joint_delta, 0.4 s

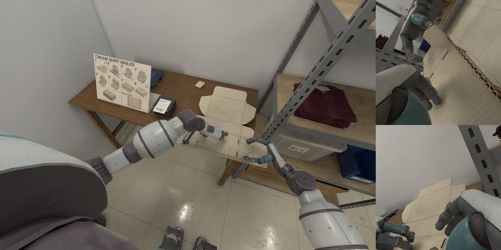R joints 3 39 -19 98 114 -28 -22, 542 -160 56, 8 89 -45, 98 3 22, 70, tips 20 12 153, 30 102 155, 5 102 154. L joints 23 29 -37 105 47 -53 -58, 588 40 25, 47 0 -89, -7 100 -4, 71, tips 21 -12 153, 29 -103 155, 6 -103 154. Torso joints 566. Base. Camera 98 24 757, 56 20 -80, 33 -94 0

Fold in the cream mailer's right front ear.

R550501425512447563566496t502504500i500500500m500500500 L497499501491507509496485t512497501i501503499m500499500 T498 B500500500
